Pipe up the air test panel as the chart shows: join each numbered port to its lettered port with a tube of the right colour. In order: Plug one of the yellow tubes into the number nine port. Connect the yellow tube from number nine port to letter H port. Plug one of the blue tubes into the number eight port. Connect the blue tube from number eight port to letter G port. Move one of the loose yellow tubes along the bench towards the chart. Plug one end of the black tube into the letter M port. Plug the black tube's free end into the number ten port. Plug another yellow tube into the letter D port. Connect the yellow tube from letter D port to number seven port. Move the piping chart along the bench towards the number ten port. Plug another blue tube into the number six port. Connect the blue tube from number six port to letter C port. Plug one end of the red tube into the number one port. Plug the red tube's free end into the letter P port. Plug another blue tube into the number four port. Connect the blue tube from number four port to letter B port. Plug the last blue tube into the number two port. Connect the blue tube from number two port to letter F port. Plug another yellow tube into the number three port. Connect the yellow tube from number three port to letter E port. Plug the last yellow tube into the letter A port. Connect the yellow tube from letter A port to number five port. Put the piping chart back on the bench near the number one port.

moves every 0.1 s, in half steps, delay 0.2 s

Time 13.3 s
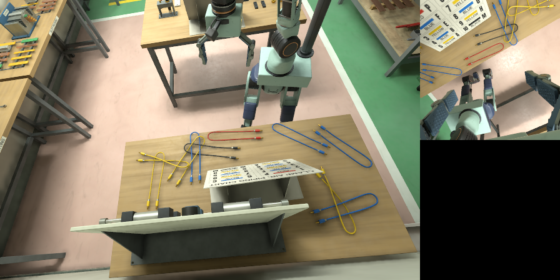C563 R497626385499600500402499518138e553581449

hold
B501499501
B503495503
B506490506
B509485509
B511481512
B514476515
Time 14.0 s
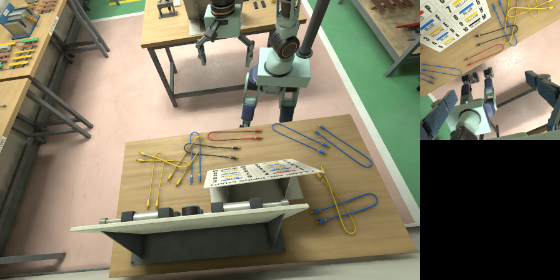C563 R496626384499600500401499517138e551581448

B517472517
B518470518
B520467520
B521466521
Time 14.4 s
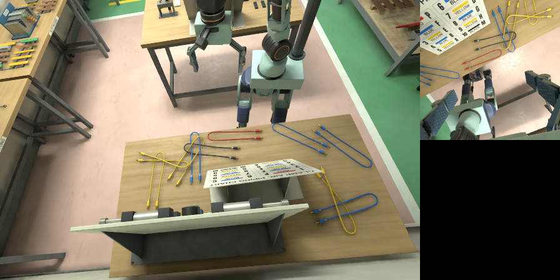C563 R488626376499600500401499512138e541581443

B522464523
B522464523
B523463523
B522464522
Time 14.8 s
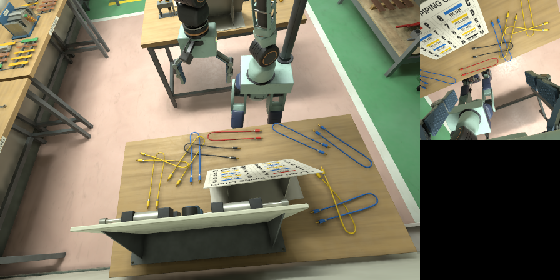C563 R478626365499600500400499506138e526581435

B521466521
B520467521
B519470519
B517473517
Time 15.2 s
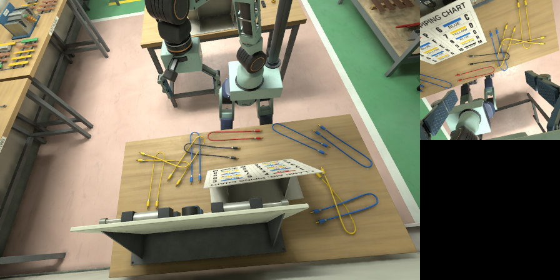C563 R468626352499600500400499499138e511581425

B514477514
B511481512
B508485509
B506490507
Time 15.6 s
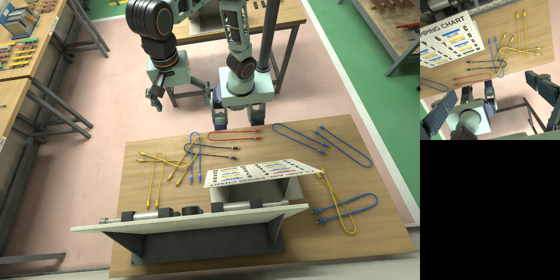C563 R461626342499600500400499494138e500581416

B503495503
hold
hold
hold
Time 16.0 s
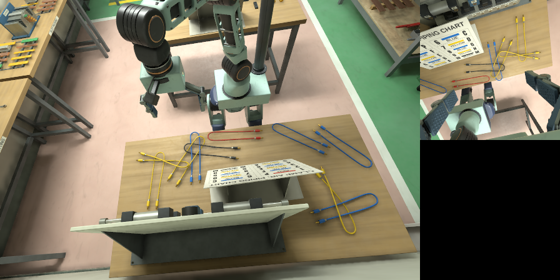C563 R458626337500600500400499492138e496581413

hold
R492522490500502500460
R485546482499506498460
R479570476499512498460
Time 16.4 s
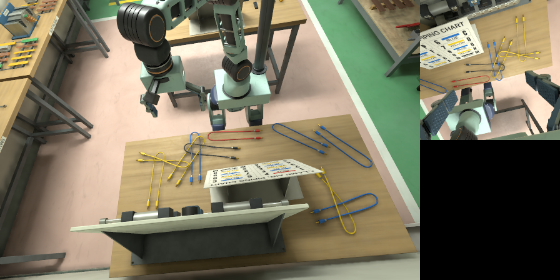C563 R459626338499600500400499492138e496581413

R477582476497520499460
R476590479494524500460
R473596477491526499460
R473594477489526499460
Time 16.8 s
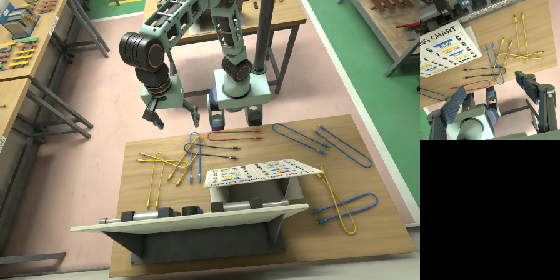C563 R455639333501600499400501501101e493581411

R471594476486524503460
R472596474482522504469
R472596474480520505500
R472594474481518506500
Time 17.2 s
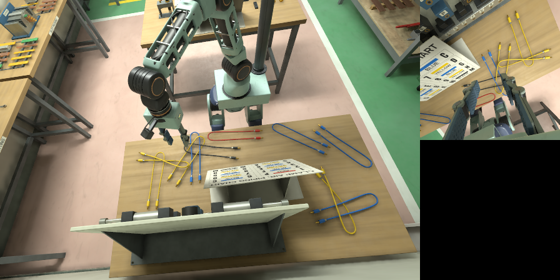C563 R449658329501600493402502518050e491582410

R473594476480518509500
R473596476478516510500e479506494
R473596476479516512500e473510488
R471596476480516511500
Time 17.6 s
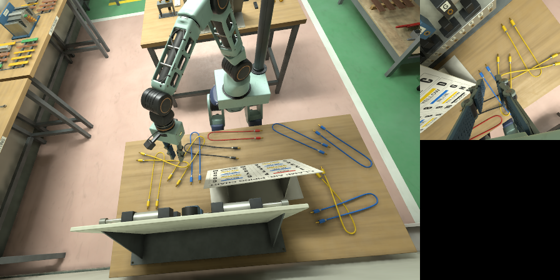C563 R443682322494598479406502533026e487583408

R472594474480516511500
R471592478484518510500
R473586482488516508500
R480578486490512508500
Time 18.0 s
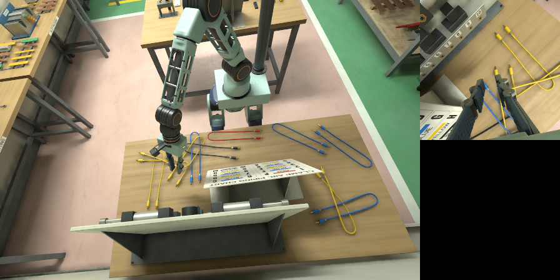C563 R437703317484593466410501544026e480587403

R486570490494508506500
R492556494497504503500
R495542498
R498524501
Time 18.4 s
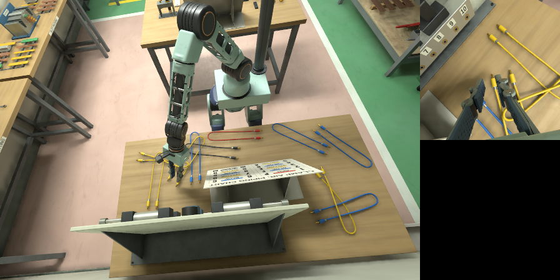C563 R432720313477590462415500552026e477592391

R500508500
hold
hold
R501514502504500499500
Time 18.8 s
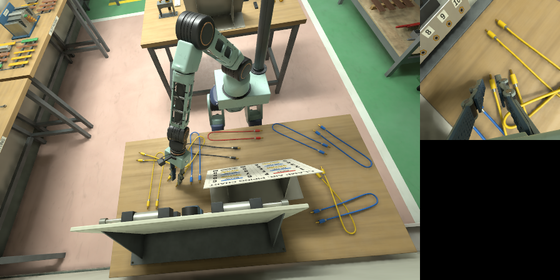C563 R432726313476589461415500553026e475595387

R502528506508500497500
R501534504
R501530502504500499500
R501524502
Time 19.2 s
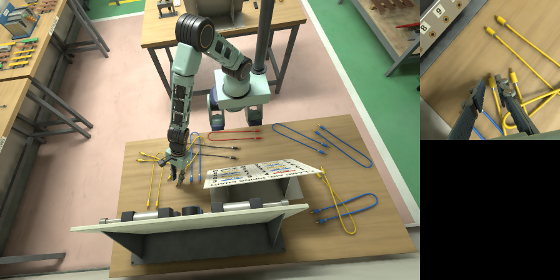C563 R432729314477590464415500553026e474596385

R499518503
R501512502
hold
R500500500
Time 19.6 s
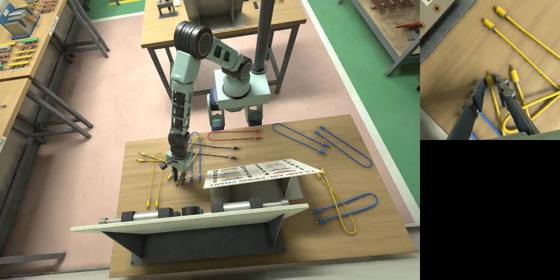C563 R432735314478591465415499553026e473599382

hold
R500500500500500500474
R500500500
hold
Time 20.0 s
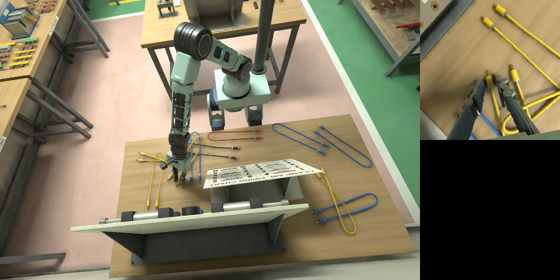C563 R432735314478591465415499553026e473599381

hold
hold
hold
R500496500
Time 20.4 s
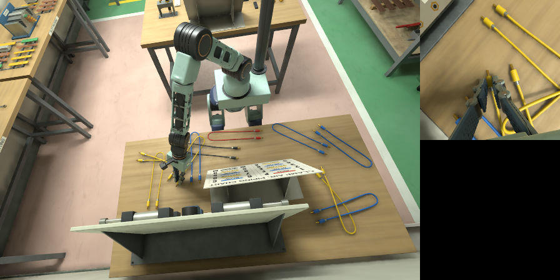C563 R432735314478591465415499553013e473599381

R499476498500498500500
R499456496500496500500
R495446487500488500500
R492452475498478501500
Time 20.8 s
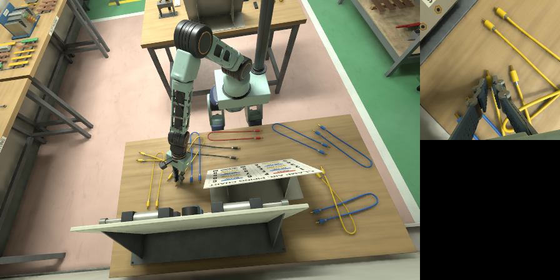C563 R432732314478591465415499552013e473598383

R486482465497472499500
R481506458496468499500
R477500446494468500500
R475480439491468499500
